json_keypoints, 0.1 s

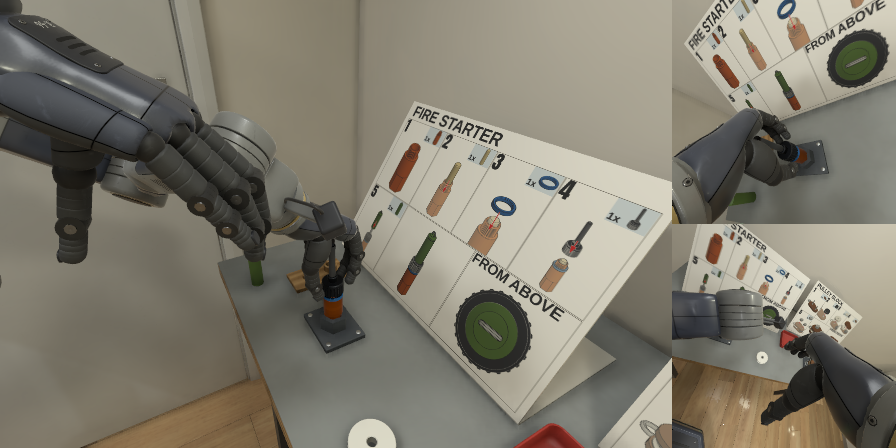R 424 -52 283, 0 0 -100, 100 0 0, 96, tips 15 -12 123, 21 106 124, 4 106 125, -13 107 122, -28 104 102. L 568 106 88, 0 0 -100, -82 -57 0, 37, tips 15 -21 125, 24 -73 126, 6 -72 125, -10 -40 66, -21 -39 60. Camera 498 -287 421, 16 84 -51, 98 -20 -1
{"right": {"points": [424.5, -52.2, 403.2, 366.2, -52.5, 283.3, 482.2, -52.4, 283.1], "thumb": [14.9, -12.0, 123.1], "index": [21.1, 105.6, 124.2], "middle": [3.9, 106.3, 125.3], "ring": [-12.6, 106.7, 121.6], "little": [-28.2, 104.3, 102.2]}, "left": {"points": [568.0, 106.1, 208.5, 545.2, 89.7, 88.4, 591.7, 122.3, 88.6], "thumb": [15.0, -21.0, 124.6], "index": [23.6, -73.1, 125.5], "middle": [5.9, -72.4, 125.1], "ring": [-9.9, -40.2, 65.8], "little": [-21.0, -39.3, 59.5]}}

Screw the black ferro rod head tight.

{"right": {"points": [424.5, -52.3, 403.1, 366.3, -52.4, 283.2, 482.3, -52.3, 283.0]}, "left": {"points": [568.1, 106.0, 208.4, 548.9, 92.2, 88.4, 588.1, 119.6, 88.5], "thumb": [15.0, -26.5, 124.6], "index": [23.6, -68.1, 125.5], "middle": [5.9, -68.4, 125.1], "ring": [-10.0, -40.1, 65.7], "little": [-21.0, -39.6, 59.5]}}
